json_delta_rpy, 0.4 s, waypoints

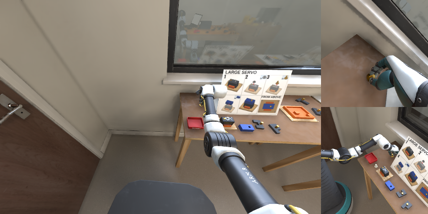R 706 -265 27, 0 0 -100, 100 2 0, 5, tips 15 35 124, 24 55 125, 7 54 125, -10 40 63, -21 39 56. Base. Camera 110 3 600, 68 5 -73, 7 -100 -1

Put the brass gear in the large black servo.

{"arm": {"position": {"x": 0.8, "y": 1.1, "z": 27.1}, "grip": 0.00, "thumb": {"thumb_x": 0.4, "thumb_y": 5.2, "thumb_z": -1.5}, "index": {"index_x": -0.8, "index_y": -3.2, "index_z": -1.1}, "middle": {"middle_x": -0.1, "middle_y": -2.8, "middle_z": -1.0}, "ring": {"ring_x": 0.0, "ring_y": 0.0, "ring_z": -2.2}, "little": {"little_x": 0.1, "little_y": 1.0, "little_z": -1.6}}, "base": {"forward": 0.0, "left": 0.2, "turn_left": 0.0}}
